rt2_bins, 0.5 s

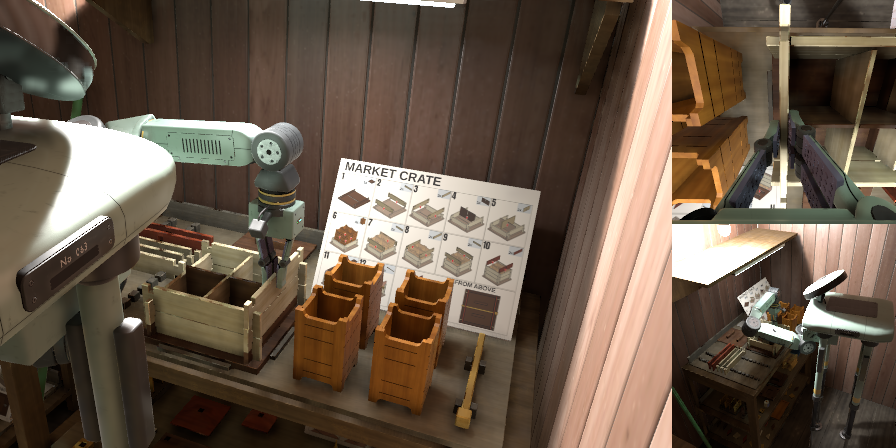R 504 -215 139, 0 0 -100, 15 99 0, 8. Base. Camera -379 -470 663, 90 15 -41, 19 -98 6

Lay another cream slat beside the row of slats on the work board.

0 128 128 133 128 128 128 255 128 128 128
